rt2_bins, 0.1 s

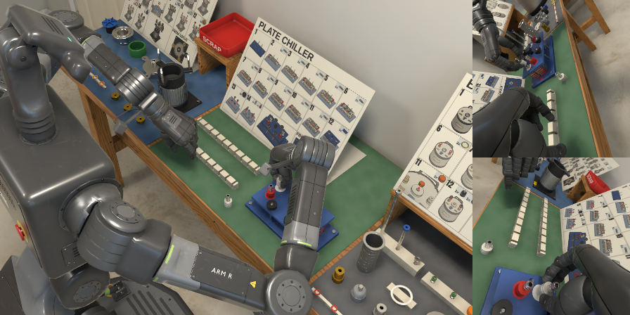R 490 -161 95, 0 0 -100, 29 96 1, 12, tips 15 32 124, 24 59 126, 6 58 125, -10 43 56, -22 42 51. L 351 69 89, 18 7 -98, -39 92 -1, 23, tips 15 -20 125, 15 -74 126, 6 -43 74, -10 -40 66, -21 -39 60. Base. Camera -105 -747 1103, 41 53 -75, 79 -61 0

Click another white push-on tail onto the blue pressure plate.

0 128 128 128 128 128 128 254 128 128 128 128 128 128 128 128 128 128 128 128 128 128 128 128 128 128 128 128 128 193 128 128 128 128 128 128 128 128 128 128 128 128 128 128 128 128 128 128
